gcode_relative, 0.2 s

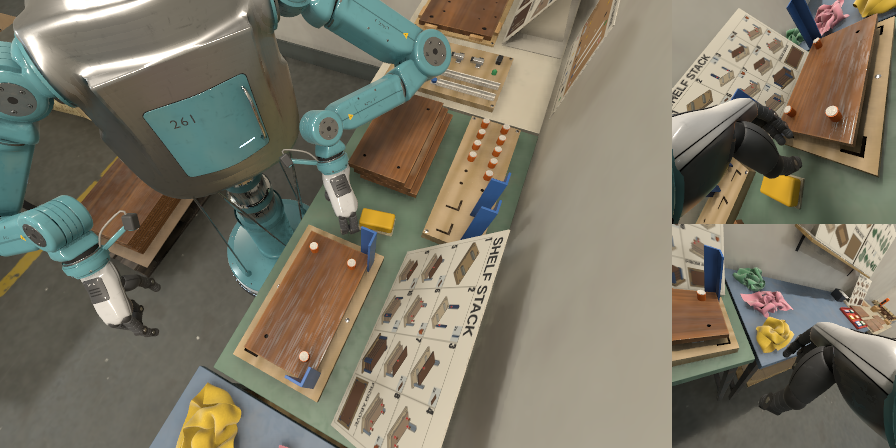R 376 -252 180, 2 18 -98, 95 -31 -3, 47, tips 15 4 124, 15 89 126, 6 44 74. L 354 165 110, 0 0 -100, -100 4 0, 30, tips 15 -24 124, 24 -69 125, 6 -69 126. Base. Camera 687 21 808, -42 16 -89, 47 88 -6

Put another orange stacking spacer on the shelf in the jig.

T1 G91 G1 X0.0 Y0.0 Z0.0 A0.0 B0.0 C0.0 S46.7
T2 G91 G1 X-7.0 Y20.3 Z-1.1 A-0.4 B0.0 C4.1 S30.2
